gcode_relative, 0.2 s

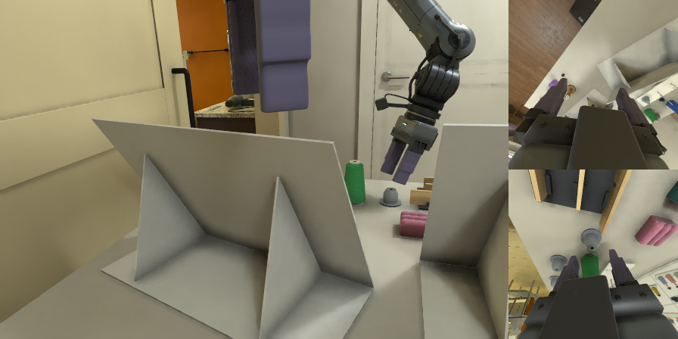R -68 -453 73, 37 -6 -93, 16 99 0, 58. L 319 -26 330, 0 0 -100, 0 -100 0, 94. Base. Camera 382 242 355, -18 -93 -31, -98 21 -6

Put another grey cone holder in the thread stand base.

T1 G91 G1 X0.8 Y0.2 Z-10.7
